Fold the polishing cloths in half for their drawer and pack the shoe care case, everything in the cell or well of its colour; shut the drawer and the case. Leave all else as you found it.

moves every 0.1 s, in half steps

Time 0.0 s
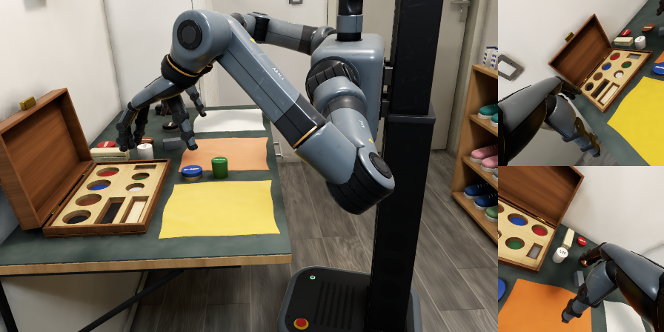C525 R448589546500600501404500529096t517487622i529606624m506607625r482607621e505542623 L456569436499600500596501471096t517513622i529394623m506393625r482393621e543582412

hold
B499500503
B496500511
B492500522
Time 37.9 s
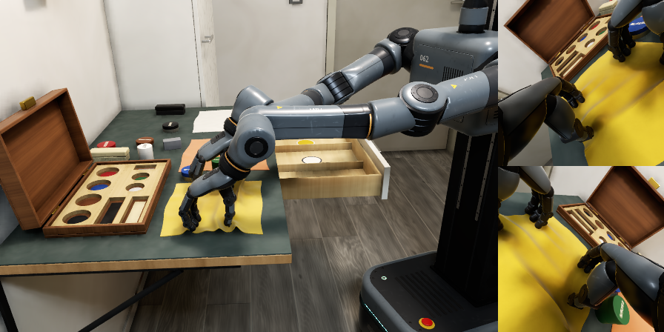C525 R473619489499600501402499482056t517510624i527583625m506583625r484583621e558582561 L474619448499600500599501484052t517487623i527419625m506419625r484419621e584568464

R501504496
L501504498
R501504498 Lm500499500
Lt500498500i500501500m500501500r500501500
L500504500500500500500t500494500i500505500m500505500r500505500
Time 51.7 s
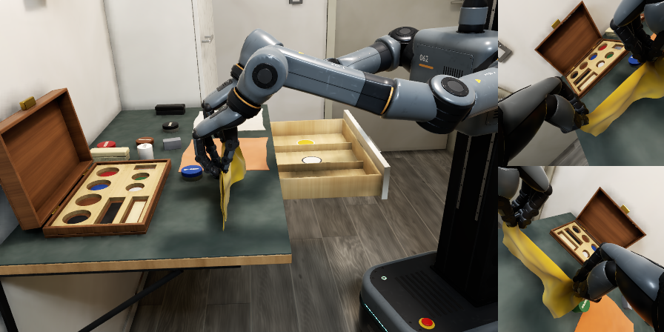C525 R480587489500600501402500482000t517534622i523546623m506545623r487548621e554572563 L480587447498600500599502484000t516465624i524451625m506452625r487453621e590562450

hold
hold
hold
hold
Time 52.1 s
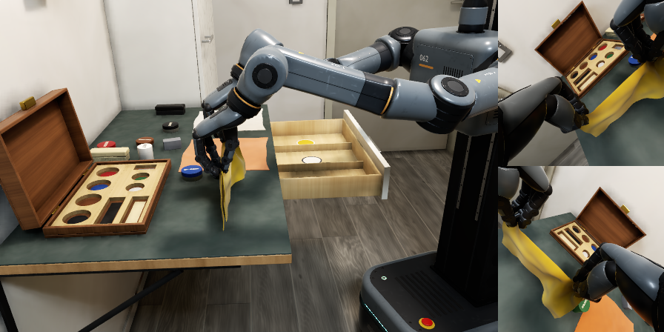C525 R480587489500600501402500482000t517534622i523546623m506545623r487548621e554572563 L480587447498600500599502484000t516465624i524451625m506452625r487453621e590562450

hold
hold
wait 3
R503492503 L504492499
R509482505 L510482501
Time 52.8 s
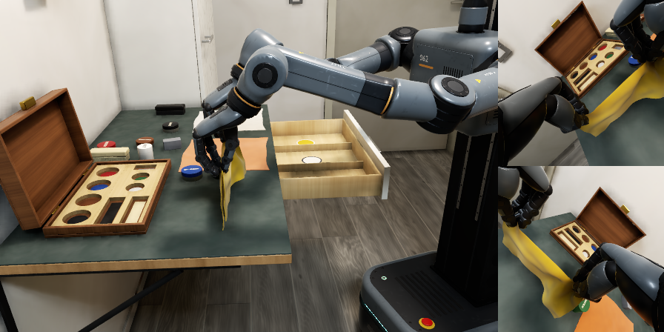C525 R480587489500600501402500482000t517534622i523546623m506545623r487548621e554572563 L480587447498600500599502484000t516465624i524451625m506452625r487453621e590562450

R515468506e491486512 L515470504
R517460507e487478517 L519460505
R521454508e491480512 L521456506
R521456508e494484507 L521458506499500498500
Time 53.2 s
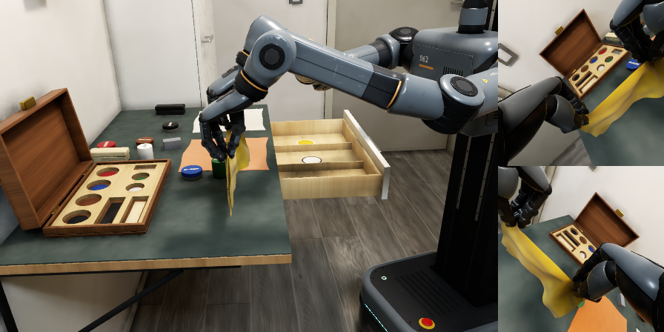C525 R483579490499600501402500482000t517534622i523546623m506545623r487548621e552569565 L484579448498600500599502484000t516465624i524451625m506452625r487453621e592561446

R517460505 L519464505
R513470506 L517468505500500500500
R510480503501500498500 L512478501
R506488502 L506486500
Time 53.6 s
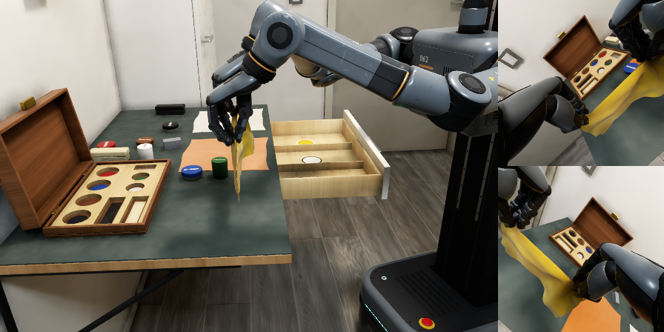C525 R487572491500600501402500482000t517534622i523546623m506545623r487548621e551566566 L487572449499600500599501484000t516465624i524451625m506452625r487453621e594559444

hold
hold
hold
R502498501
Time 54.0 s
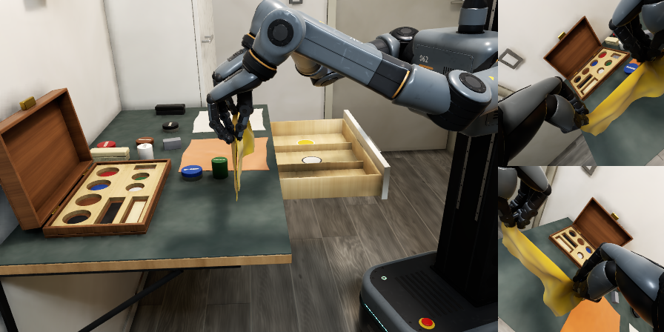C525 R487571491500600501402500482000t517534622i523546623m506545623r487548621e551566566 L488571449499600500599501484000t516465624i524451625m506452625r487453621e594559444

hold
hold
hold
B500500497
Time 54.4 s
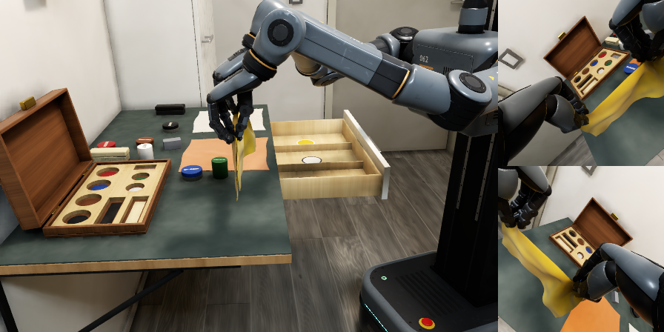C525 R487571491500600501402500482000t517534622i523546623m506545623r487548621e551566566 L488571449499600500599501484000t516465624i524451625m506452625r487453621e594559444

B500500489
B500500479
R498500506 L499500504 B500500468
B500500459
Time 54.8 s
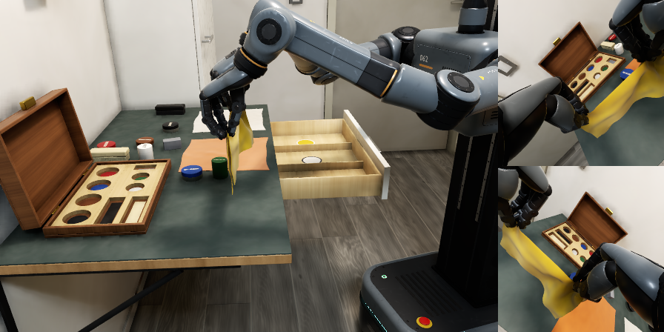C525 R485571498500600501401500486000t517534622i523546623m506545623r487548621e553566571 L484571456499600500598501480000t516465624i524451625m506452625r487453621e588559448

L497498503m500509495 B500500450
R499500504 L499498502 B500500444
B500500437
L499500502 B500500432
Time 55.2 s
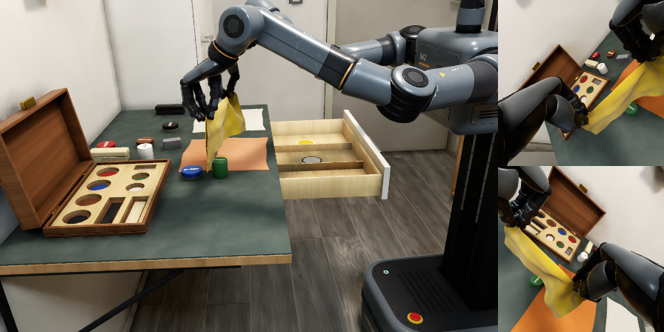C525 R479571526500600501400500502000t517534622i523546623m506545623r487548621e558566589 L471571485499600500594501465000t516465624i524451625m506452625r487453621e572559461

R501500504 B500500427
B500500423
L502498501 B500500420
L502498501500502500500 B500500420
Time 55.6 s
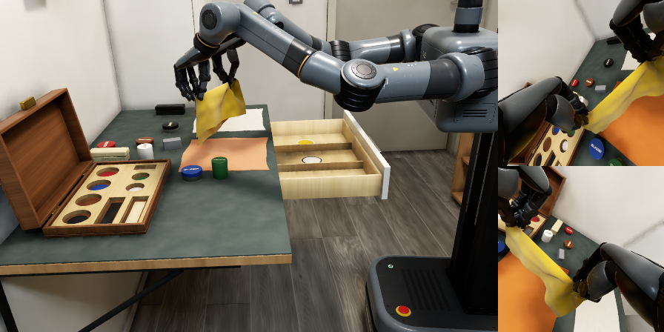C525 R479571573501600501404500527000t517534622i523546624m506545623r487548621e570566611 L461571535499600500581501442000t516465624i524451625m506452625r487453621e554558483

B500500422
B500500424
B500500427
B500500431
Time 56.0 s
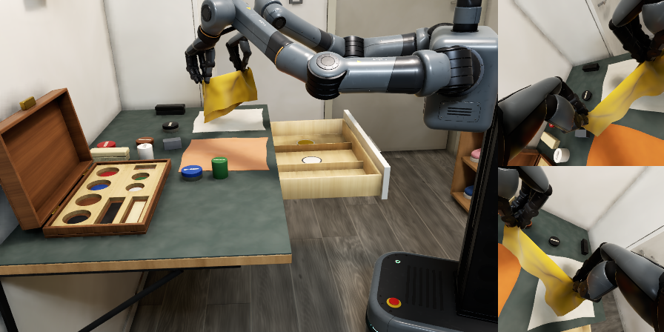C525 R490571613501600501413500549000t517534622i523546624m506545623r487548621e587566629 L463571580499600501565501424000t515465624i524451624m506452625r487453621e542558509

B500500437
B500500444
R501498498 L499498496 B500500453
B500500462
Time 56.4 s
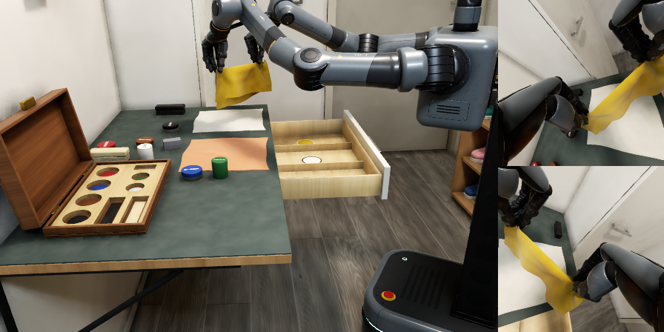C525 R504571641501600501423500563000t517534622i523546624m506545623r487548621e602566640 L472571614499600501551501414000t515464624i524451624m506452625r487453621e537558530

B500500471
R499500498 L499500496 B500500480
R499500498 L497500495500498500500 B500500490
R499500496 L497500495
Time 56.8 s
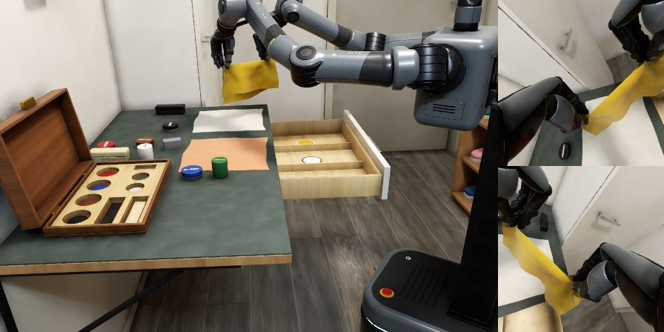C525 R510571651501600500427500568000t517534622i523546624m506545623r487548621e608566643 L477571625499600501545501411000t515464624i524451624m506452625r487453621e536558537

hold
hold
hold
hold
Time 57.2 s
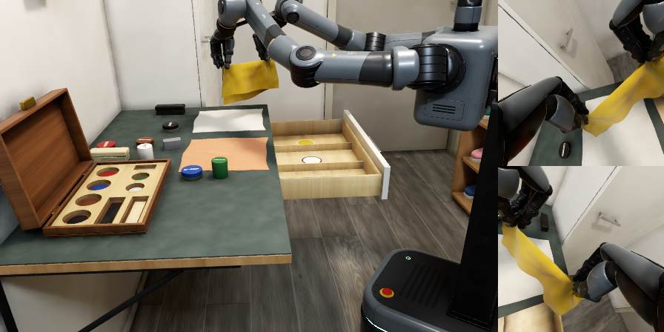C525 R510571650501600501427500568000t517534622i523546624m506545623r487548621e608566643 L476571625499600501546501411000t515464624i524451624m506452625r487453621e536558537

hold
hold
hold
hold
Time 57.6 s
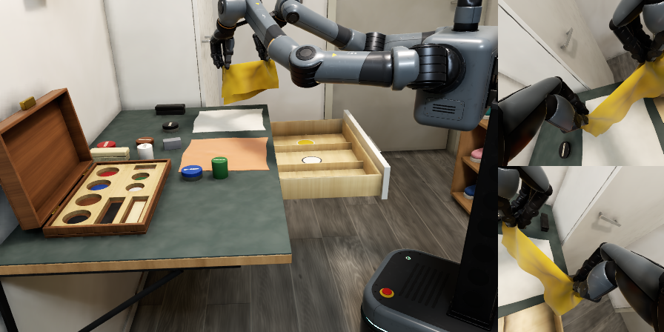C525 R510571650501600501427500568000t517534622i523546624m506545623r487548621e608566643 L476571625499600501546501411000t515464624i524451624m506452625r487453621e536558537

hold
hold
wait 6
R508502502500502500500 L509502506500502500500
R519504507500506500500 L517504513500506500500
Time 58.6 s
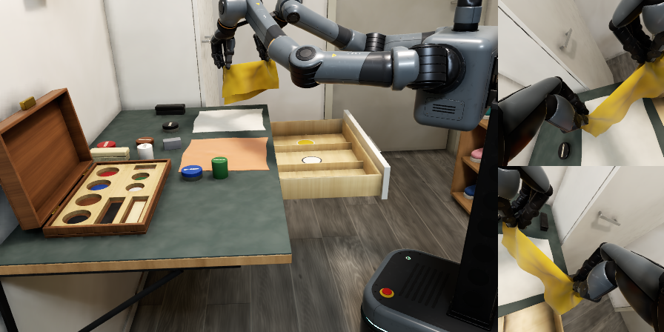C525 R511572651501600501428500569000t517534622i523546624m506545623r487548621e608567643 L478572626499600501545501411000t515464624i524451624m506452625r487453621e536559537

R534504513502510501500 L527504522500510500500
R546506514502512501500 L537506531502512501500
R554508516500514500500 L546510537502514501500
R557510517500516500500 L549512540502516501500
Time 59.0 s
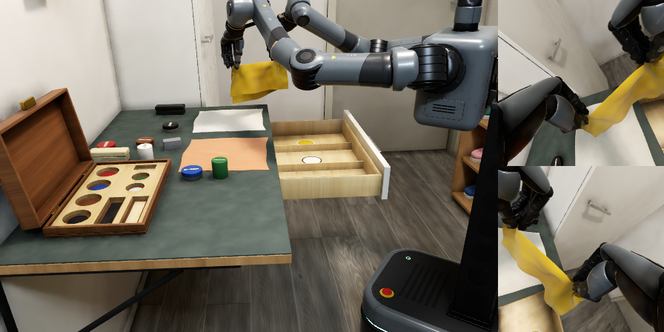C525 R521573654500600502435499576000t517534622i523546624m506545623r487548621e613573648 L486573633499600502536502407000t515464624i524451624m506452625r487453621e536561539

R559508520502518499500 L549512542502518501500
R559508520502518499500 L549512540502518501500
R559510520501518498500 L549510540502518501500
R558510522501518498500e533520525 L549510542500516500500
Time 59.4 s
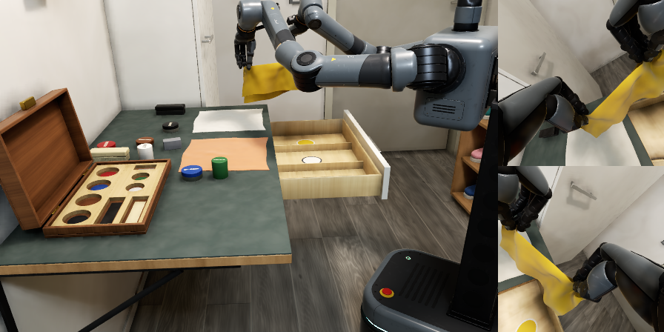C525 R534575659500600503446498584000t517534622i523546624m506545623r487548621e620580653 L497576642499600503523503403000t515464624i524451624m506452625r487453621e538563543

R557508519502516501500e546494545 L548508544502516501500
R559506520502516501500e562466564 L548508544502518501500
R561506518501518498500e567448566 L549508542502518501500
R561508518501518498500e566450555 L549510540502516501500
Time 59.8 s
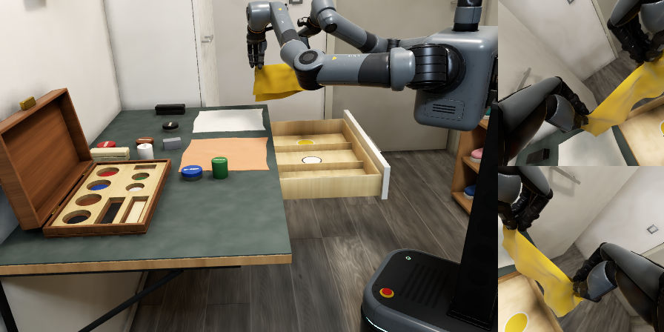C525 R548577663500600504458496591000t517534622i523546624m506545623r487548621e632575665 L508578652499600504510504401000t515464624i524451624m506452625r487453621e541564549

R559508520500518500500e561462541 L547510540502516501500
R559510520500516500500e561464535 L547508540502516501500
R557514519501516498500e557470528 L547508541502516501500
R557518519501516498500e551480520 L547512541502516501500
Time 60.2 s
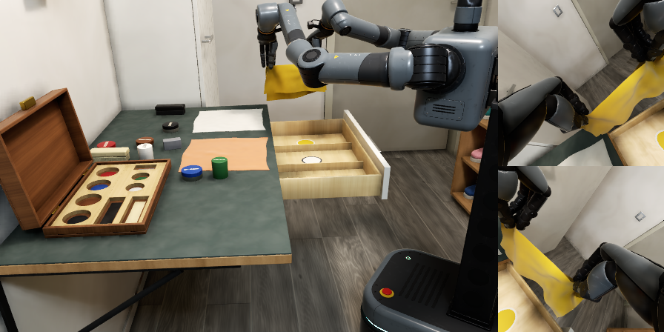C525 R560580668500600505470495595000t517534622i523546624m506545623r487548621e646568673 L519580662499600505497505400000t515464624i524451624m506452625r487453621e544564555

R551528520502514499500e555476519 L542518538502516501500
R542538521504514499500e554468516 L534528534504514501500
R532546519504510499500e544468512 L527540532504510501500
R524554517504508499500e535478507 L519552528504508501500
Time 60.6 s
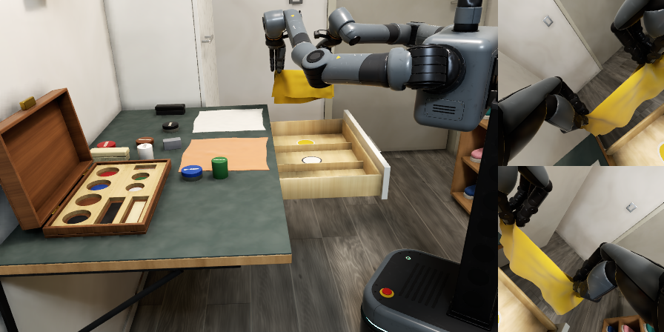C525 R569589672501600508479492597000t517534622i523546624m506545623r487548621e657562677 L527588670500600507488507401000t515464624i524451624m506452625r487453621e548566561

R516558517504504499500e524494504 L512558524506506500500
R510562515504502499500 L506562518506504500500
R507562514504502499500 L502564515506502502500
R505562512504502499500 L500562515506502502500
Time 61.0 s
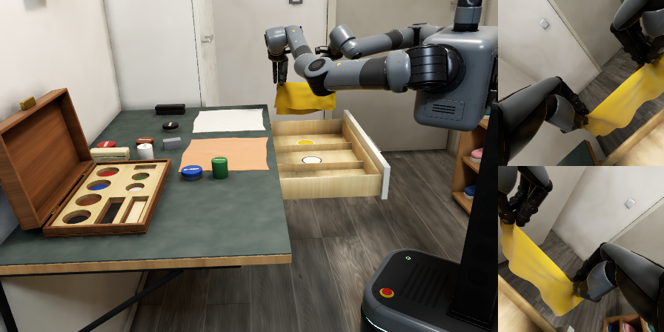C525 R571603676501599512482489598000t517534622i523546624m506545623r487548621e661563678 L529601674500599512485512402000t515464624i524451624m506452625r487453621e551572563

R504560501504500501500 L500564508506502502500
R501558488504500501500 L501564496
R499552471 L499556479504500499500
R499546456502500499500 L496548462e480542451
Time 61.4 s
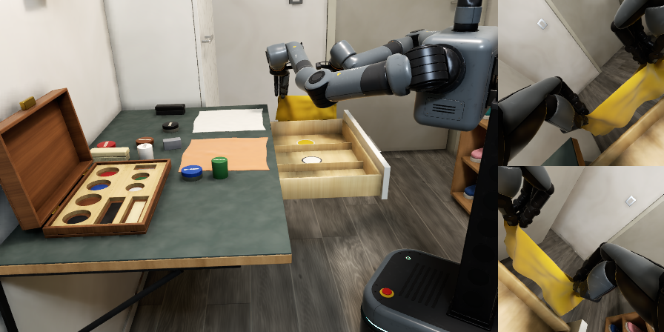C525 R572615672501599514482487598000t517534622i523546624m506545623r487548621e661569677 L530614673500599515484515402000t515464624i524451624m506452625r487453621e551580560

R497540450 L494544451e478538444
R497538450 L496542445
R499538450 L498538446
R499536448e475520491 L498538444
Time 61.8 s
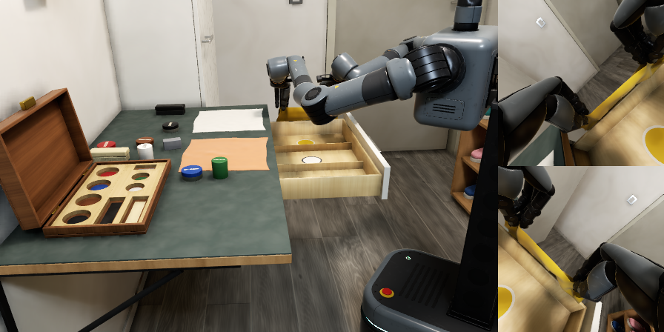C525 R571624661501599514482486597000t517534622i523546624m506545623r487548621e656575675 L530623661500599515484515402000t515464624i524451624m506452625r487453621e547589547

R499534448 L497538441
R500534446 L498538439
R503534449 L496536443
R504530455 L496532451
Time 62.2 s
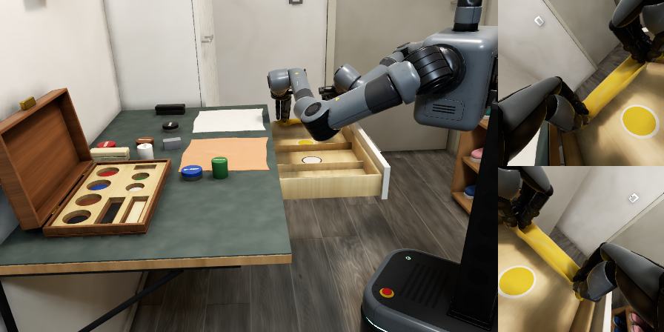C525 R571630651501599514482486597000t517534622i523546624m506545623r487548621e650581672 L530630650500599515484515402000t515464624i524451624m506452625r487453621e546596535

R503524464 L498526460
R503520472500500500500 L498520468
R501514482 L497514479
R501508488 L495510486
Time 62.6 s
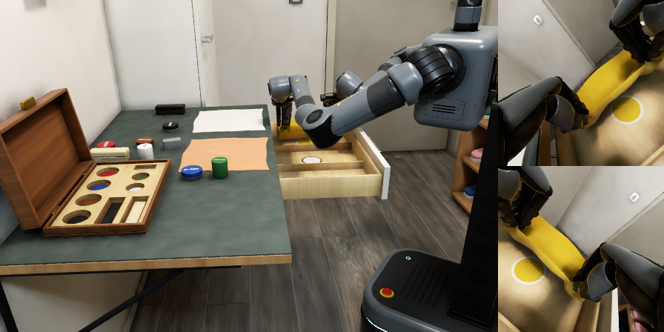C525 R572635644501599514482486597000t517534622i523546624m506545623r487548621e647585670 L530635644500599515484515402000t515464624i524451624m506452625r487453621e546599528

R502504494
hold
L499500498
hold
L497500497
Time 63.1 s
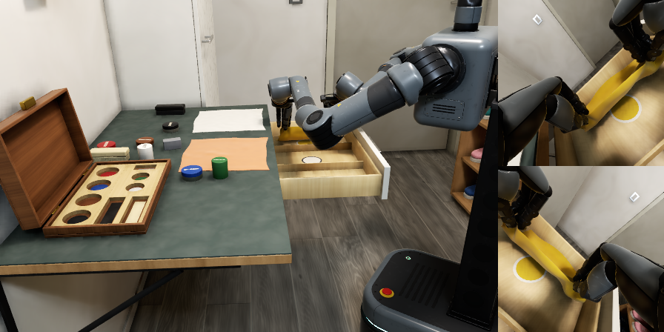C525 R572635643501599514482486597000t517534622i523546624m506545623r487548621e647585669 L530636643500599515484515402000t515464624i524451624m506452625r487453621e546600527

R501502496 L498502493
R501506490498500499500 L497506489498500501500
R500510484 L496510482
R501514480496500499500e488492499 L498516477496500501500
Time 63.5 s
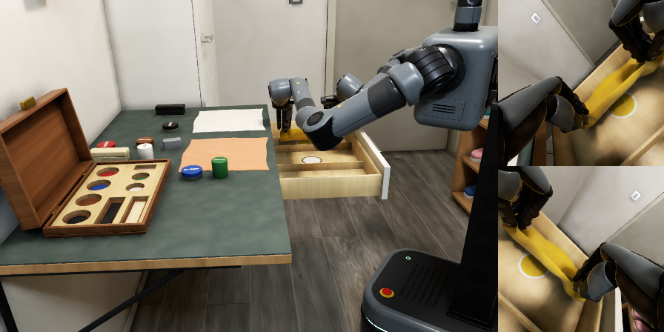C525 R572637641501599513482487598000t517534622i523546624m506545623r487548621e646587668 L530637640500599514484513402000t515464624i524451624m506452625r487453621e546600526

R501518473496500501500e484484500 L498520470
R499520471496500501500e483498493 L499522467496500501500
R499522471494500498500e488512491 L499522467494500500500
R501524471494500498500e490516489 L498524468
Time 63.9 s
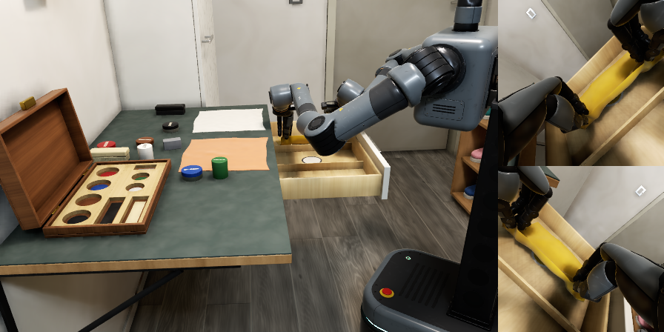C525 R572642634501600509482491598000t517534622i523546624m506545623r487548621e642586667 L530642634500599510483510402000t515464624i524451624m506452625r487453621e546601520

R500522475496500501500 L497524474496500499500
R500522477496500501500 L498524477494500500500
R501520482496500499500 L497520481
R502516486 L498516485498500499500
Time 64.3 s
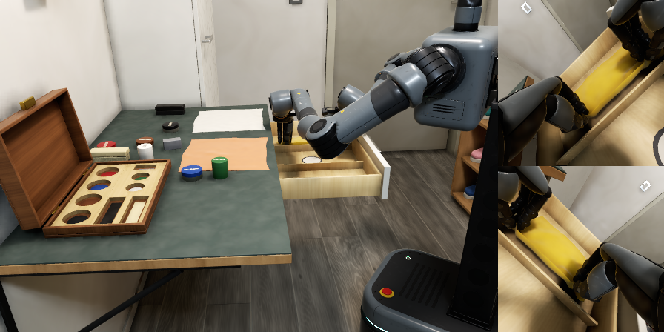C525 R572646630501600506482494598000t517534622i523546624m506545623r487548621e641589665 L530647629500600507484507402000t515464624i524451624m506452625r487453621e547603517

R503510490498500499500 L501512490498500499500
R502506494 L499508496
R501504498
hold
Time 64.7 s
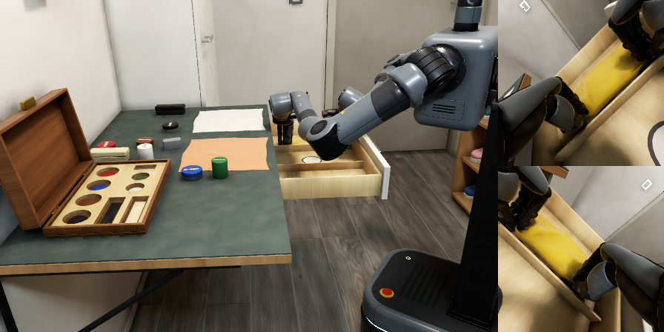C525 R572648628501600506482494598000t517534622i523546624m506545623r487548621e640591664 L530649628500600506484506402000t515464624i524451624m506452625r487453621e547603516

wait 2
R501498502t502520493i499488495m500497498r500502500 L499498502t505474490i499514494m500506496r500498501
R501498504t501509497i500503500m500507500r499507500 L499496504t503487495i500502498m500496498r499492501
R500498506t500497500i501514501m500516501r498520502 L498496506t502503499i501487500m500488500r498480502
R502498507t500492501i501515500m500519501r499514500 L500496506t502509500i502483500m500486500r499486500
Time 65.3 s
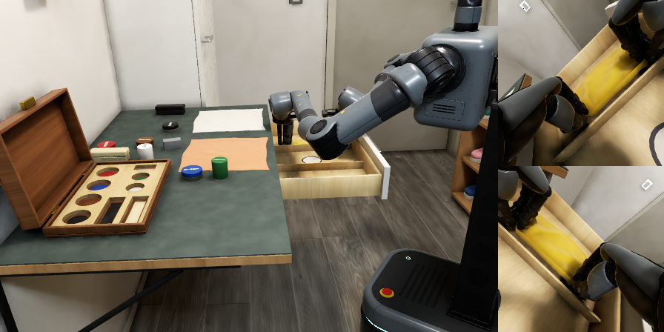C525 R572648629502600506482495598000t517536622i524551625m506551623r487555621e641590664 L530648628500600506484506402000t516463623i524448625m506447624r487445622e547603517

Rt500489502i502518500m500515501 Lt501512501i502482500m500487500r499493499
Rt499493501i501511500m500509500r500505499 Lt500509501i501488500m500490500r500495499
Rm500504500 L500500500t500503500i500496500m500495500
Ri500501500 Li500501500
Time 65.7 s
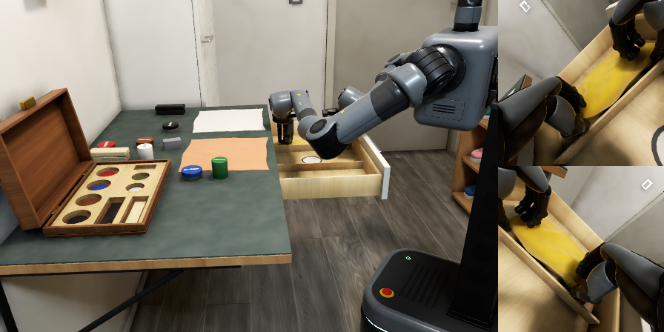C525 R572647630501600506482495598024t517526623i525567624m506566624r486565621e641590664 L530648629500600506484506402024t517474624i525432625m506434624r486435621e547603517

hold
Li500501500
R498498499
hold
hold
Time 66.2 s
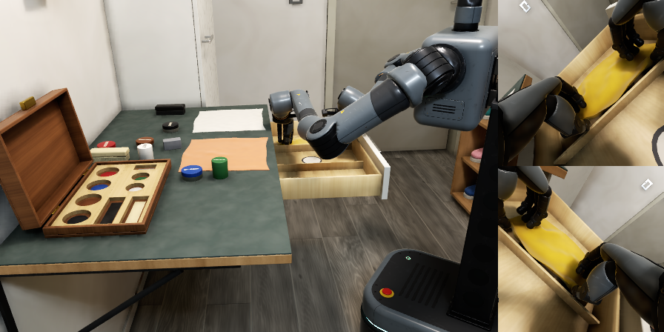C525 R572647630501600506482495598025t516526623i525568624m506567624r486568621e641590664 L530648629500600506483506402024t517473623i525433625m506433624r486433621e547603517

hold
R501490498 L500492500
R501480498 L500482500
R500470500e493472511 L500468500
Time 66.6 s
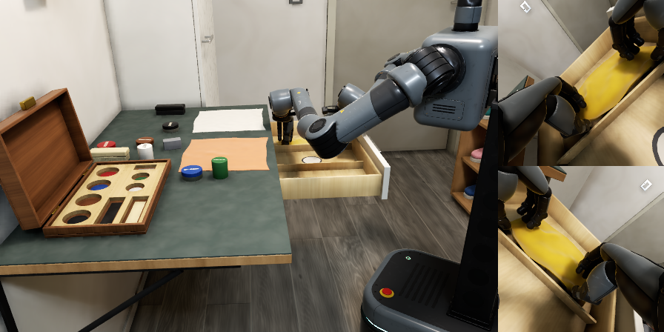C525 R572644629501600506482495598025t516526623i525568624m506567624r486568621e641590665 L530645629500600506484506402024t517473623i525433625m506433624r486433621e547602517

R499460502502500501500e486454515 L500458500502500501500
R500452500e484448512 L499452502
R502448501502500499500e485448510 L500448500502500499500
R500448500e485448509 L500448500
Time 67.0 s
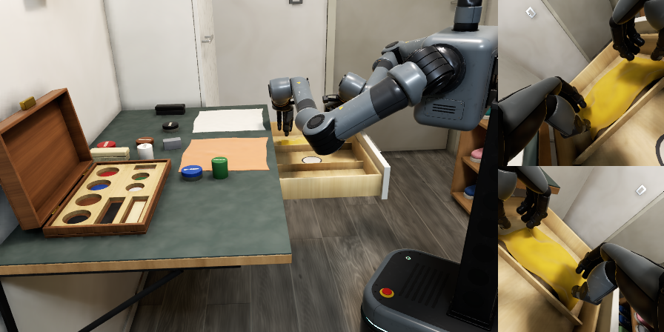C525 R572634630501600507482493598025t516526623i525568624m506567624r486568621e638579667 L530634629500600508484508402024t517473623i525433625m506433624r486433621e545599516

R498452499502500501500e486448507 L501456498502500501500
R498460499502500501500e488448505 L498462499502500501500
R498470499e491452504 L498470499
R499480502e492464500 L500480500
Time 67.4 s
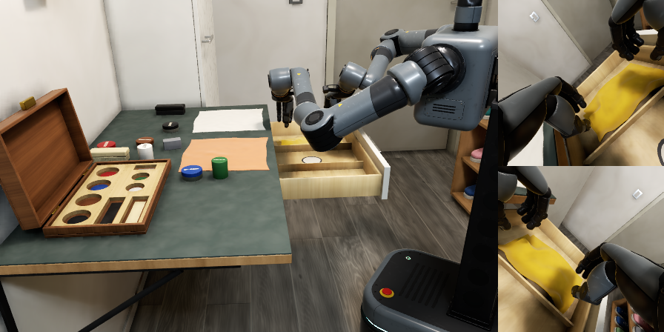C525 R572626630501600508482492598025t516526623i525568624m506567624r486568621e635568669 L529627629500600509484509402024t517473623i525433625m506433624r486433621e543596516

R502488501e498478501 L500488500
R500494500e496486499 L499492502502500501500
hold
R500500500502500501500
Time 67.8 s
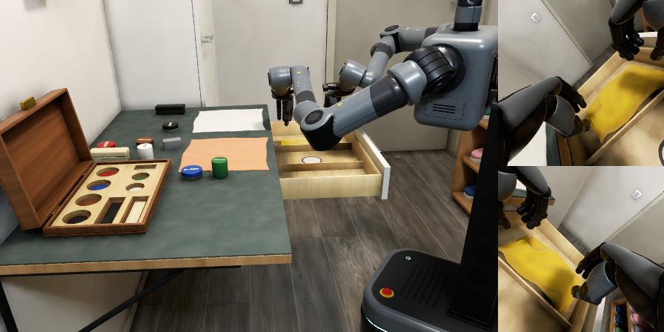C525 R572625630501600509482492598025t516526623i525568624m506567624r486568621e634564669 L529625629500600510484510402024t517473623i525433625m506433624r486433621e543596516

hold
hold
R500486506498496499500t500496500i500503500m500504500r500504500e509480506 L500488500498496499500t500503500i500497500m500497500r500497500
R501472513494490498500t500491500i501509500m500510500r499509500e523466514 L502472501494490498500t500509500i501492500m500492500r499492500
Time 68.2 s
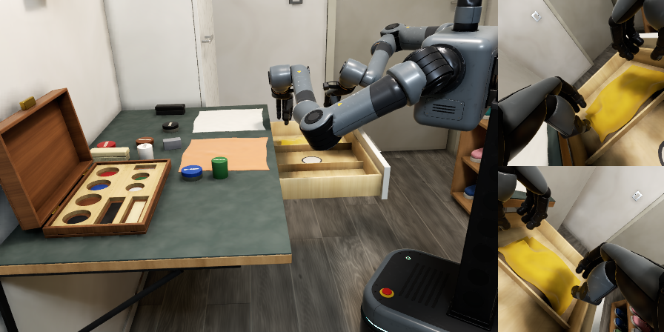C525 R572623631501600508480492598028t516525623i526569624m506569624r485569621e635562669 L529624629500600509486509401026t517475623i525432625m506432624r485431621e543596516

R500456523492484498500t500487500i501513500m500513500r499513500e538460520 L503452503492484500500t500514500i501487500m500486500r499487500
R496444532492480500500 L505442505492480500500i501489500m500489500
R491446543492474500500 L506446510492474500500
R487456550492470498500 L507456514494470498500
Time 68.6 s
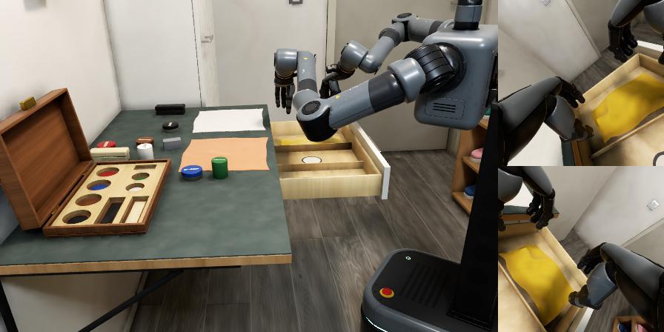C525 R571613637501600503466498594050t516514623i527580624m506580624r484581621e645554674 L530614630499600503500503400050t517487623i527420625m506419625r484420621e541591520

R481468555496470499500 L504466518496468499500
R481478555498468501500 L503478519498468499500
R479484555499468502500 L503484519498470499500
R479486556500468500500 L503484519500470500500
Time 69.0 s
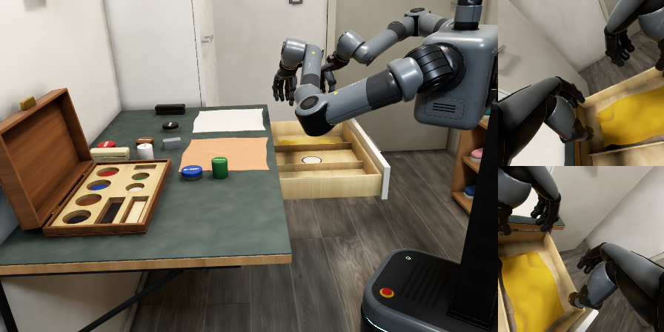C525 R565607650501600501442500581051t516513623i527581624m506581624r484581621e658550677 L531607635500600501528501404052t517488623i527419625m506419625r484419621e540589525

R479486556500468500500 L503486521500468500500
R478486558499470502500 L505488522499468502500
R478488560499470502500 L507488520499468502500
R478488560500468500500 L505488520500468500500
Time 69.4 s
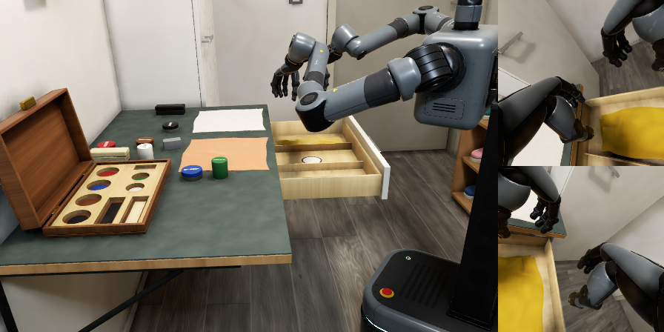C525 R560604663501600501424500565051t516513623i527581624m506581624r484581621e665549677 L532604640499600501551501414052t517488623i527419625m506419625r484419621e541589532

R478488558500468500500e519488499 L505488522500470500500
R477488556499470502500 L505488522500470500500e503488534
R479488555499472502500 L503488519500470500500
R481488549501472502500 L504488518499474502500
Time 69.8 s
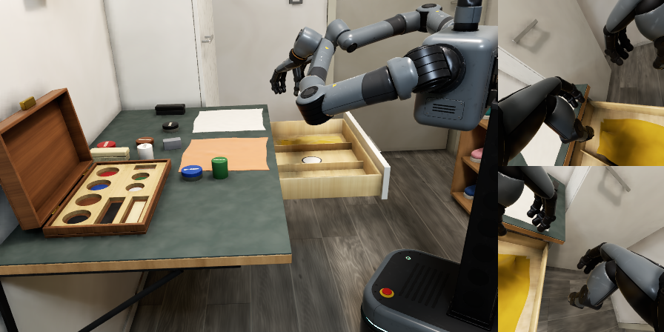C525 R555601676501600501411500545051t516513623i527581624m506581624r484581621e668547677 L532602644500600500569501428052t517488623i527419625m506419625r484419621e543586540

R485490540502478501500 L502492515499478502500
R488492530500484500500 L503494511500484500500
R490492520500488500500 L502496507500488500500
R494494513500492500500 L501496502500492500500
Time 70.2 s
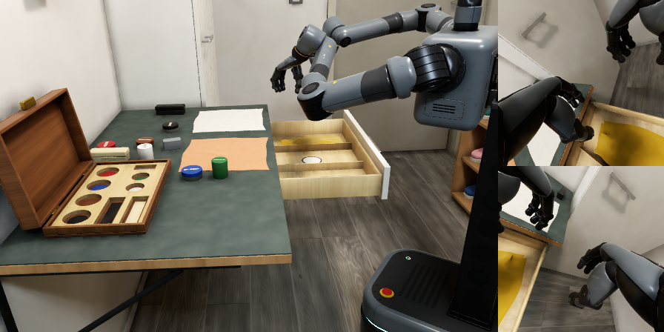C525 R553600682501600501406500534051t516513623i527581624m506581624r484581621e667547677 L533601646499600500577501436052t517488623i527419625m506419625r484419621e544585545

hold
hold
R500500500
hold
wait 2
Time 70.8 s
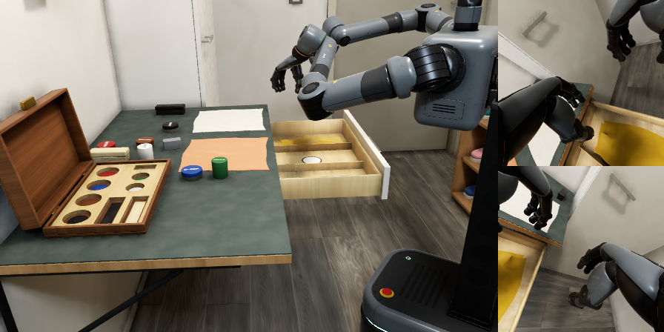C525 R553600682501600501406500533051t516513623i527581624m506581624r484581621e667547677 L533601646499600500578501437052t517488623i527419625m506419625r484419621e544585545

B500500504
B500500516
L500500500 B500500533
R497500495 L497500497 B500500549
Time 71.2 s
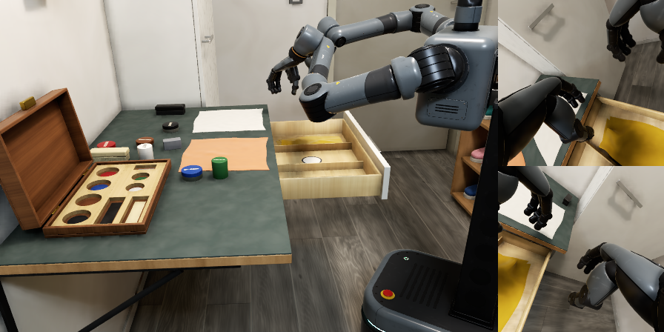C525 R544600676500600501404500527051t516513623i527581624m506581624r484581621e661547678 L527600639499600500581501442052t517488623i527419625m506419625r484419621e544585540

R495500495 B500500560
B500500566
R499498498 L501498498 B500500566
B500500562
